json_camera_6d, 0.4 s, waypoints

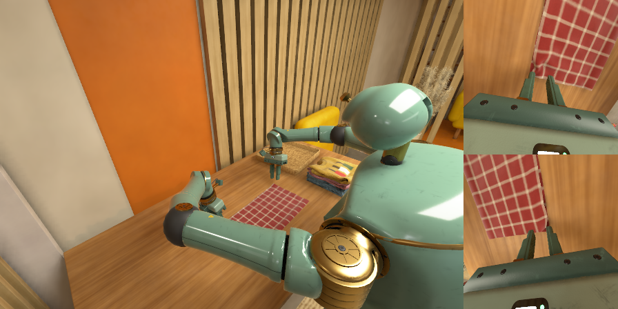R 222 114 1102, 1 98 18, -69 -13 72, 24. L -50 269 871, 30 82 48, 69 16 -70, 24. Base. Camera 1477, -6 -87 -50
{"right": {"position": [0.222, 0.114, 1.102], "rotation": [-0.728, 0.132, -0.672, -0.685, -0.127, 0.717], "gripper": 0.024}, "left": {"position": [-0.050, 0.269, 0.871], "rotation": [0.653, -0.547, 0.523, 0.693, 0.155, -0.704], "gripper": 0.024}, "base": [0.000, 0.000, 0.000]}

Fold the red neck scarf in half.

{"right": {"position": [0.218, 0.095, 1.076], "rotation": [-0.582, 0.240, -0.777, -0.813, -0.158, 0.560], "gripper": 0.024}, "left": {"position": [-0.053, 0.251, 0.864], "rotation": [0.534, -0.549, 0.642, 0.804, 0.096, -0.587], "gripper": 0.028}, "base": [0.000, -0.001, -0.001]}
